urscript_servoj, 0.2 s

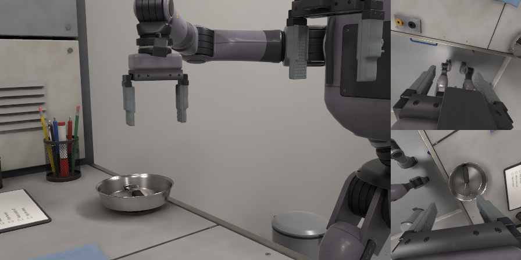R joints 91 44 -79 83 -91 102 -35, 510 -278 168, 1 0 -100, 96 -27 1, 94. L joints 108 17 -86 80 -74 103 -115, 460 74 261, 0 0 -100, 0 -100 0, 94. Torso joints 309. Camera 942 401 278, -61 -78 -17, -79 62 -1
servoj([1.5879, 0.7610, -1.3735, 1.4530, -1.5868, 1.7745, -0.6067]) # right
rq_move(1) # right
servoj([1.8908, 0.3009, -1.4925, 1.3965, -1.2932, 1.7891, -2.0035]) # left
rq_move(0) # left
set_torso([0.309])

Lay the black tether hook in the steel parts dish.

servoj([1.5896, 0.7862, -1.3670, 1.4951, -1.5752, 1.7849, -0.5880]) # right
